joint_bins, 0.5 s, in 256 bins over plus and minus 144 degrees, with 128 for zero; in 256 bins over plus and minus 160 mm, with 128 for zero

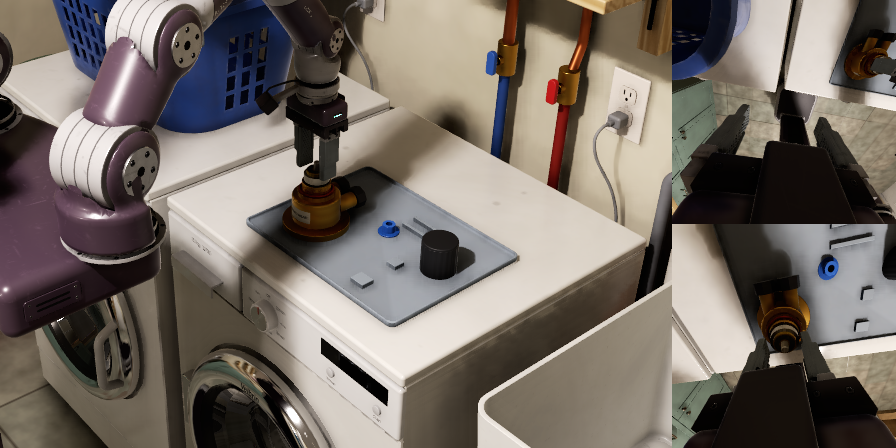R joints -17 40 19 80 0 41 16, 502 -56 119, 0 0 -100, 1 -100 0, 46. L joints -1 7 13 105 0 54 1, 409 184 292, 0 0 -100, 0 -100 0, 94. Torso joints 778. Base. Camera -493 -1236 1031, 55 62 -55, 76 -65 2

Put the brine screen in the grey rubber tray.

128 128 128 128 128 129 128 71 128 128 128 128 128 128 128 255 128 128 128 128
